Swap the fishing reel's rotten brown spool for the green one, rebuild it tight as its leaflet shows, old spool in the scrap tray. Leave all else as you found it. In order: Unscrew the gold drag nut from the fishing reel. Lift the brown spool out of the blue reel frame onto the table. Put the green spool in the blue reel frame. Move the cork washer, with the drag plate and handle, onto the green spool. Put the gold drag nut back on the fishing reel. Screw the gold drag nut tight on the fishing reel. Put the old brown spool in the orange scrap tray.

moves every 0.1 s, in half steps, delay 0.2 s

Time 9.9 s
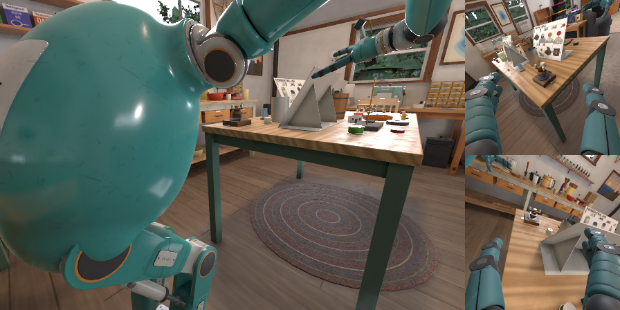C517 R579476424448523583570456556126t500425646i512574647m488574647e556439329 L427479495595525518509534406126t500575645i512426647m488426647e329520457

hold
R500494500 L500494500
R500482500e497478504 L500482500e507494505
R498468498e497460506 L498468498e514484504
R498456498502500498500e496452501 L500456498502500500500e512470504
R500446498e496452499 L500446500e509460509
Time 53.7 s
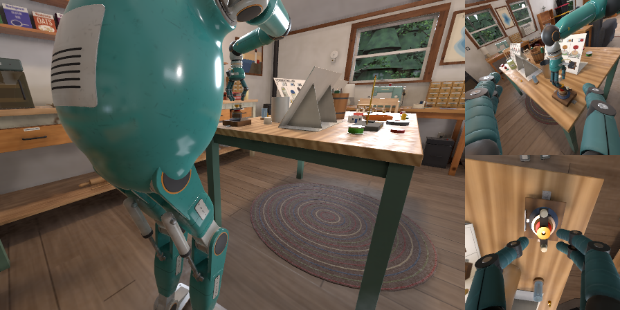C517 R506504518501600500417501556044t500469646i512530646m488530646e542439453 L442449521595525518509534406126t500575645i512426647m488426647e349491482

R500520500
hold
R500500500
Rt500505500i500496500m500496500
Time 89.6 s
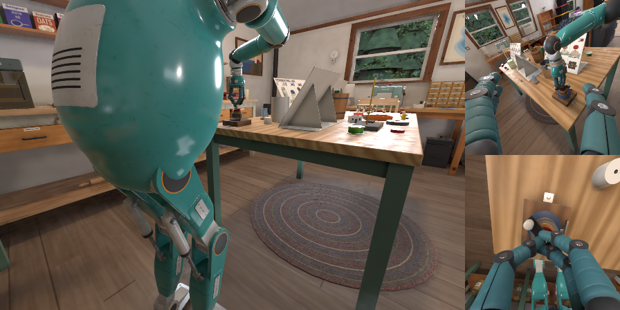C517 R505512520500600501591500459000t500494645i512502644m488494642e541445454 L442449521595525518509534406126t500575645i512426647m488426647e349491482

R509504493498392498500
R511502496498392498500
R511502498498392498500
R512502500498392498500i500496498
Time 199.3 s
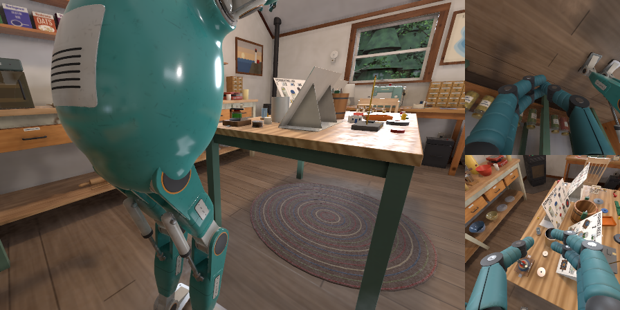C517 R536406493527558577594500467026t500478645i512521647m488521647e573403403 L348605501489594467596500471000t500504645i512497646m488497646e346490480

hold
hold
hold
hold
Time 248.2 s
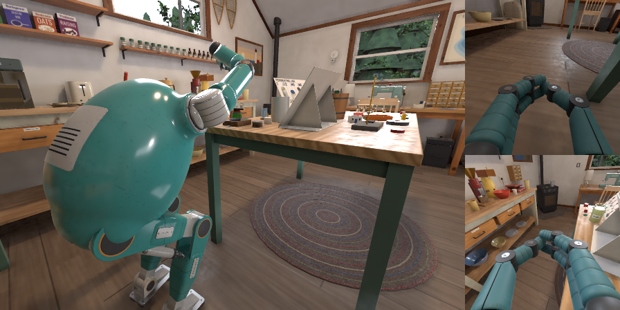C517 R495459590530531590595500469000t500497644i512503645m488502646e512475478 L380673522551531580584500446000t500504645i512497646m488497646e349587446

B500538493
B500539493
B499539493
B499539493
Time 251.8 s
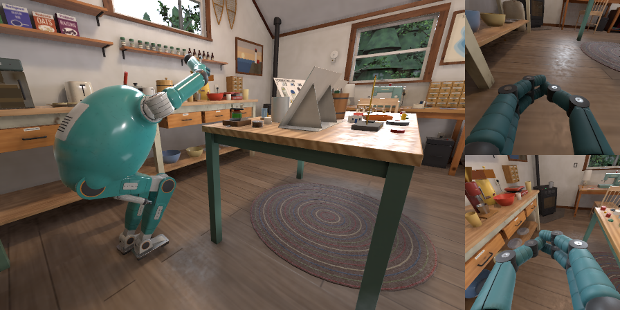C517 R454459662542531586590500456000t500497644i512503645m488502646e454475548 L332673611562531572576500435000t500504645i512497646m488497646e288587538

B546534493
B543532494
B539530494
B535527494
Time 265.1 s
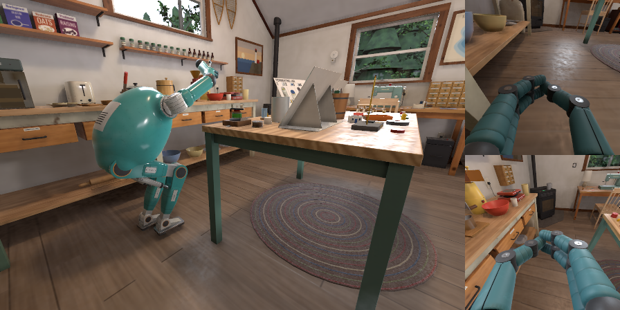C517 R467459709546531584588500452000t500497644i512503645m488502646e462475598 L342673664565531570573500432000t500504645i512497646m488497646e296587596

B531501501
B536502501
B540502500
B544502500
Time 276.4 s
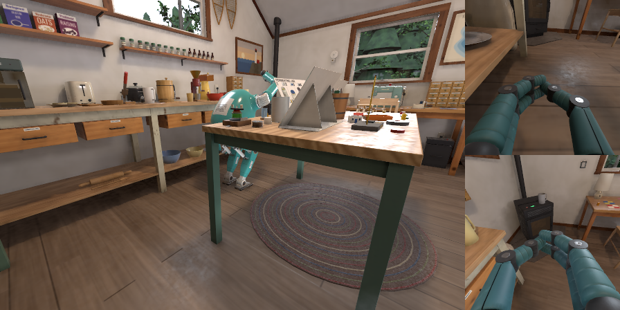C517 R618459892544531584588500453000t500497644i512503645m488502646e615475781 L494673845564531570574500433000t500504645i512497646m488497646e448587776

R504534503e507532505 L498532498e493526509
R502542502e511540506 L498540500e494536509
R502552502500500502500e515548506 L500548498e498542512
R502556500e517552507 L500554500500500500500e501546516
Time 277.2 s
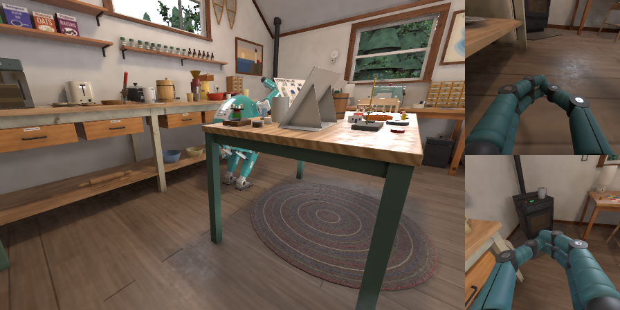C517 R619477893544531584588500453000t500497644i512503645m488502646e620491783 L493690844564531570574500433000t500504645i512497646m488497646e447601781

R500538500e511544510 L502540500e495538503
R500540500e511544510 L500540502e497538504
R498540498e511544508 L500542502e499538508
R498538498e511542508 L502540502e499538508
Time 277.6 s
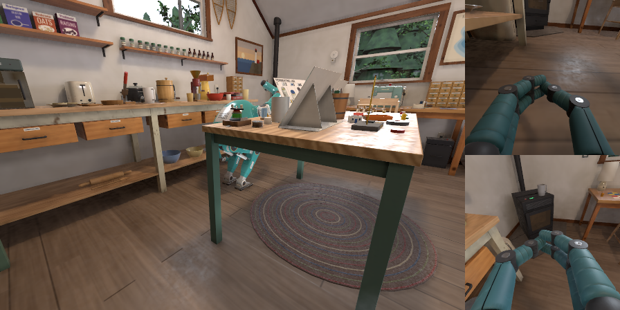C517 R619487893544531584588500453000t500497644i512503645m488502646e622501784 L493700845564531570574500433000t500504645i512497646m488497646e447610782

R498538498e509540506 L502542500e503538509
R498536498500500498500e509538506 L502540500e502538511
R498536498e509536506 L502540502e504536513
R498534498e510534504 L502538502e506534513
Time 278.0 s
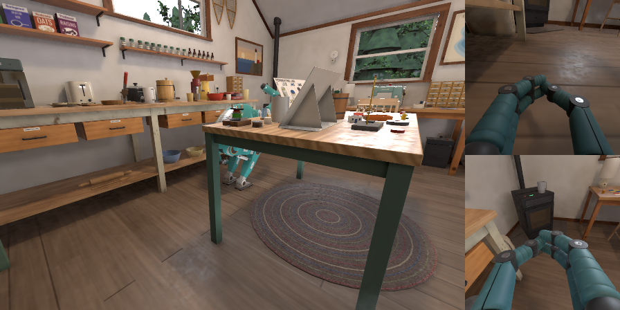C517 R619495893544531584588500453000t500497644i512503645m488502646e625511786 L494709845564531570574500433000t500504645i512497646m488497646e447619784

R498530498e508530503 L500534502e506530511
R498526500e506524503 L500526500e501524508
R500518500e504516501 L500516500e499516508
R500508500 Le499508504
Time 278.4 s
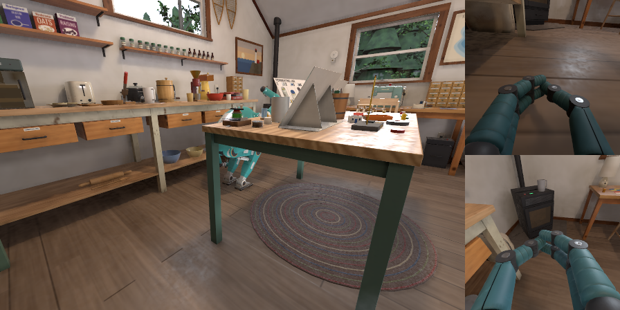C517 R618503893544531584588500453000t500497644i512503645m488502646e627519787 L494717845564531570574500433000t500504645i512497646m488497646e448628787

L500502498
hold
hold
hold
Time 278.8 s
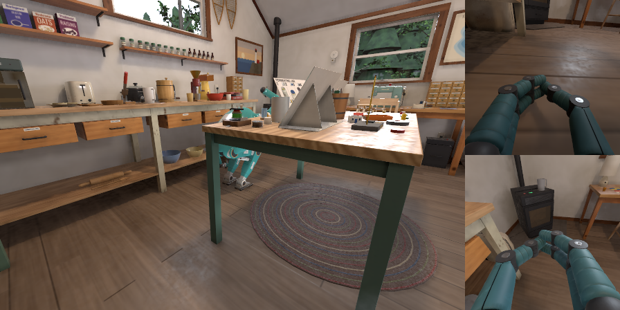C517 R618504892545531584588500453000t500497644i512503645m488502646e627520787 L494718845564531570574500433000t500504645i512497646m488497646e448629788

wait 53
L489504517500490500500
L478506535500482502500
L473508542499478504500
L468510546499476504500
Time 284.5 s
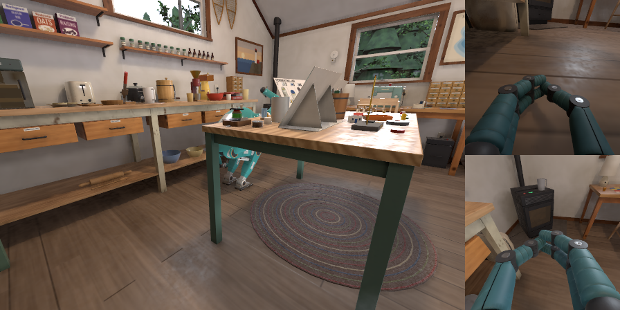C517 R618504892545531584588500453000t500497644i512503645m488502646e627520787 L492719848560531573577500436000t500504645i512497646m488497646e449629788

L463510545499472504500
L460510546499470506500
L456510546497470506500
L452510545497468506500
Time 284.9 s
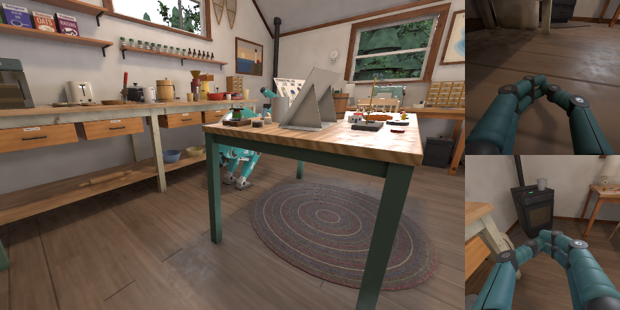C517 R618504893545531584588499453000t500497644i512503645m488502646e627520787 L484721858544533583588503452000t500504645i512497646m488497646e452631788

L451510543499466506500
L449510540499466506500
L445510538499466508500
L444506536499464508500m500504498
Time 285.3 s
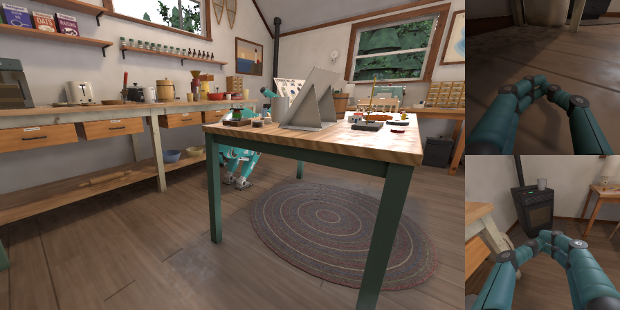C517 R618504892545531584588499453000t500497644i512503645m488502646e627520787 L473723867522535591597506475000t500504645i512497646m488497646e457633787

L443506527499464506500t500497498i500502498m500502498
L442506523499464506500t500502500i500498500m500498500
L442506519499464508500t500510501i500490501m500490501
L445506518499464508500t500505501i500494501m500494501
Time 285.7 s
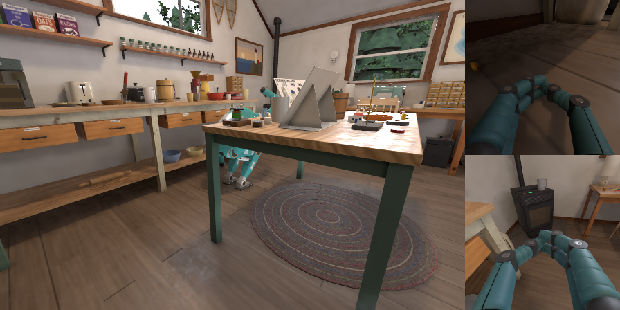C517 R618504892545531584588499453000t500497644i512503645m488502646e627520787 L460724874495536593599511501000t500505645i512497646m488497646e464636788

L446506512497464506500t500511501i500488501m500488501
L446502506499466506500t500503500i500496500m500496500
L451502502499466506500t500510500i500490500m500490500
L454502499499466506500t500503500i500497500m500497500
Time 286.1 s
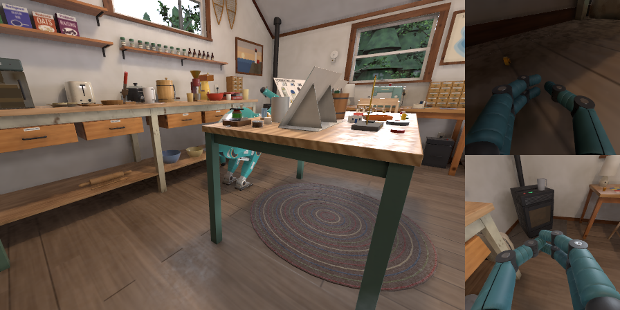C517 R618504893545531584588499453000t500497644i512503645m488502646e627520787 L447725877469536588595516527008t500513646i512488647m488488647e471639791

L458500495499470506500t500509500i500491500m500491500
L460500494499472506500t500503500i500497500m500497500
L465500490497472506500t500508500i500492500m500492500
L469500491497474504500t500503500i500497500m500497500
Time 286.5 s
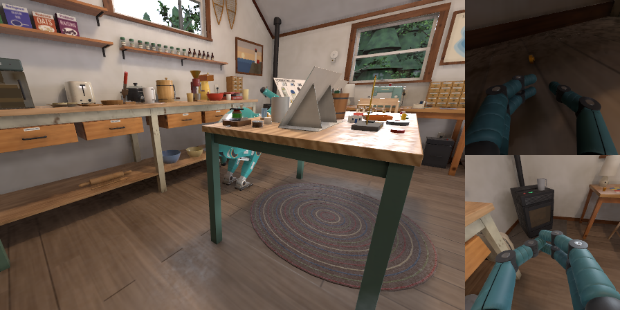C517 R618504892545531584588499453000t500497644i512503645m488502646e627520787 L436725876448535578585520548022t500520646i512481647m488481647e478641795

L474500488499476504500t500507500i500493500m500493500
L478498488499478504500
L487500494
hold
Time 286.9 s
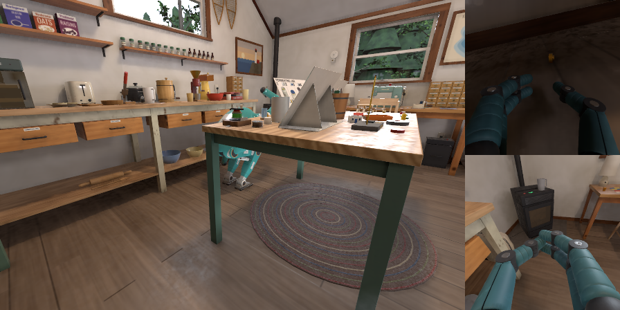C517 R618504893545531584588499453000t500497644i512503645m488502646e627520787 L429725873433533566574524563034t500526646i512475647m488475647e482642799

hold
hold
R487526494497504508500
R474554488493506517500
R466568486491508521500
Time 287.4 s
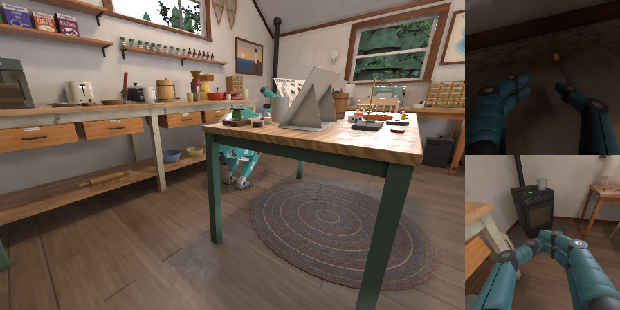C517 R618504893545531584588500453000t500497644i512503645m488502646e627520787 L428725872431533564572524565040t500529646i512472647m488472647e484642800

R462576484488510524500
R456586483485510528500
R454590481485512528500
R454592481485512530500
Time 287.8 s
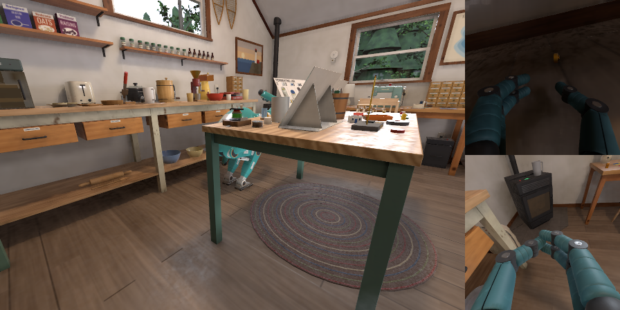C517 R611518889544543579585510448000t500497644i512503645m488502646e627524789 L428725873431533564572524565040t500529646i512472647m488472647e483642800

R454594481485512530500
R454594481485512530500
R453594480485512530500
R454594481485512530500
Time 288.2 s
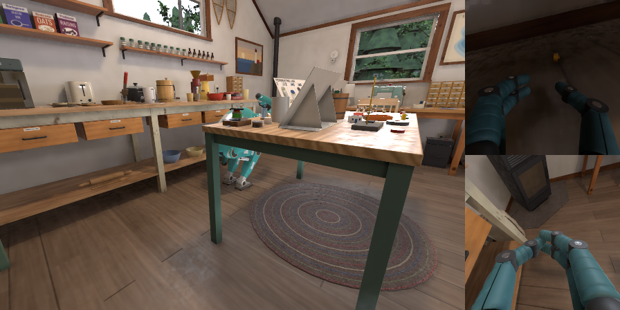C517 R601539885539560570576522439000t500497644i512503645m488502646e626532794 L428725873431533564572524565040t500529646i512472647m488472647e483642800

R454594481485510530500
R454594481485510530500
R454594481485512530500
R454594481487512528500
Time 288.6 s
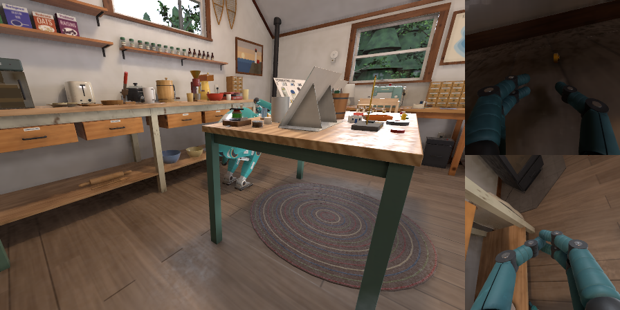C517 R590561880529575559564531430000t500497644i512503645m488502646e624543798 L428725873431533564572524565040t500529646i512472647m488472647e483642800

R454594481487512528500
R454594481485512530500
R454594481485510530500
R457594479485510530500
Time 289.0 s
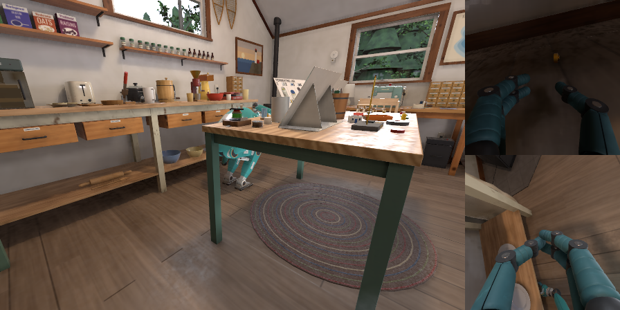C517 R580582875516586549550536421000t500497644i512503645m488502646e623556800 L428725873431533564572524565040t500529646i512472647m488472647e483642800

R455594479485512530500
R454594481487512530500
R454596481487510530500
R456594481485510530500
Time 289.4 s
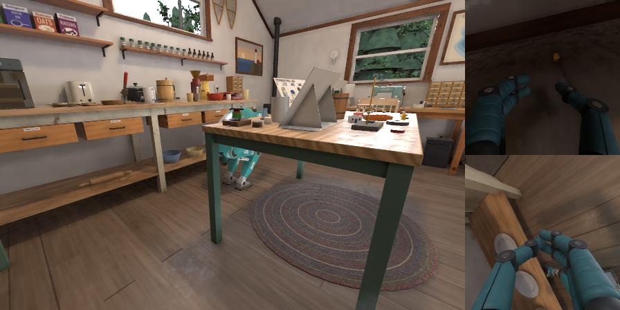C517 R569603871499592538534536413000t500497644i512503645m488502646e621572799 L428725873431533564572524565040t500529646i512472647m488472647e484642800

R456594481485512530500
R454596481487512530500
R457596479487512528500
R457596479487512528500
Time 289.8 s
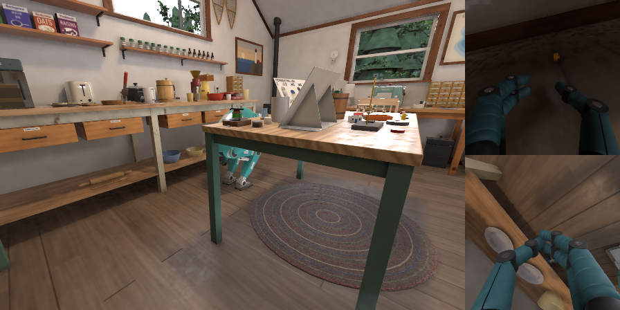C517 R558624866481594529518532407000t500497644i512503645m488502646e618588796 L428725873431533564572524565040t500529646i512472647m488472647e484642800

R454596481487510530500
R456594481487510530500
R456594481487512528500
R458590481487512528500
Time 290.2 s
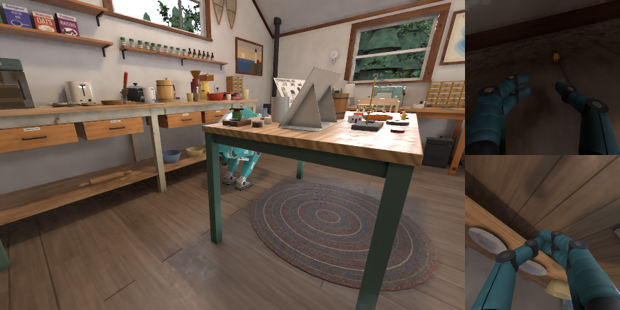C517 R548646861462590522502525403000t500497644i512503645m488502646e614604789 L428725873431533564572524565040t500529646i512472647m488472647e484642800

R464584484488510526500
R479570491491508521500
R491552494494506513500
R498528498497504508500
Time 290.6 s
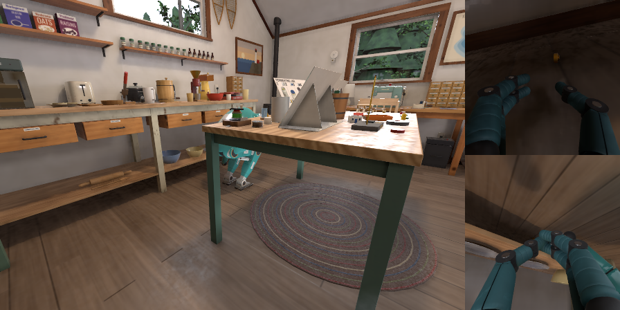C517 R538666857445582517490514402000t500497644i512503645m488502646e606616782 L428725873431533564572524565040t500529646i512472647m488472647e484642800

hold
hold
hold
hold
